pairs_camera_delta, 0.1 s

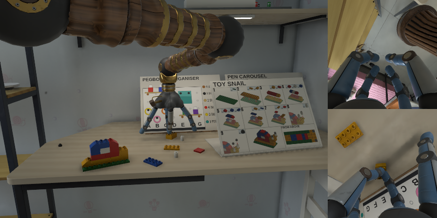R 24 95 1066, 2 97 23, -11 -23 97, 0, tips 0 -5 178, 124 0 174, 0 7 179, -116 0 177. L -799 -77 758, 2 97 23, 99 2 -17, 30, tips 0 25 178, 25 0 178, 0 -25 178, -25 0 178. Camera 374, -2 -97 -23

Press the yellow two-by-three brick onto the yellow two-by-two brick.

R: position x=-2 y=+7 z=-9 rotation rx=-0.1 ry=+8.7 rz=+2.1 thumb thumb_x=+0 thumb_y=+22 thumb_z=-16 index index_x=+5 index_y=+0 index_z=-3 middle middle_x=+0 middle_y=-34 middle_z=-26 ring ring_x=+0 ring_y=+0 ring_z=+0 | L: position x=+0 y=+0 z=+0 grip=+1 index index_x=+0 index_y=+0 index_z=+0 middle middle_x=+0 middle_y=+0 middle_z=+0 ring ring_x=+0 ring_y=+0 ring_z=+0
